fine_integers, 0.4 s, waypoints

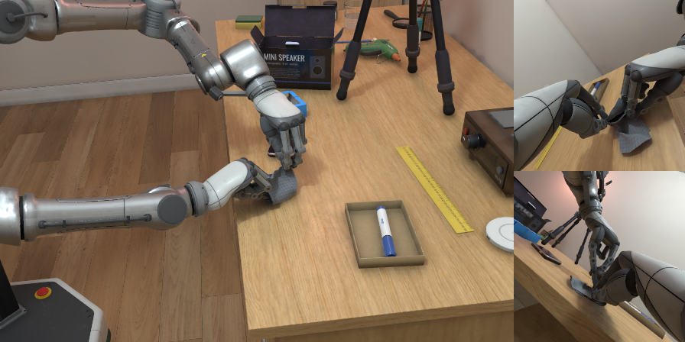R 611 423 20, 30 68 -67, 27 61 74, 0, tips 18 45 135, 18 56 136, 7 49 68, -11 46 60. L 616 487 59, 27 -8 -96, -93 25 -28, 0, tips 18 -46 133, 26 -59 135, 7 -57 134, -11 -47 60. Camera 1196 -265 656, -56 63 -54, 77 63 -6
61093,42272,2031,5676,26679,11863,0,1755,4514,13516,1802,5562,13571,703,4853,6769,-1104,4637,6030,61610,48667,5860,-17975,23404,-3391,0,1791,-4613,13305,2597,-5855,13520,655,-5734,13418,-1076,-4690,6030

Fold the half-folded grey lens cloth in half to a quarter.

61077,42286,2017,5679,26679,11856,0,1950,6170,12893,2134,3800,12862,701,4858,6786,-1115,4640,6070,60548,48777,4979,-17415,22688,-4675,44,1786,-5385,13006,2484,-5450,13396,632,-5354,13233,-1074,-4621,6064
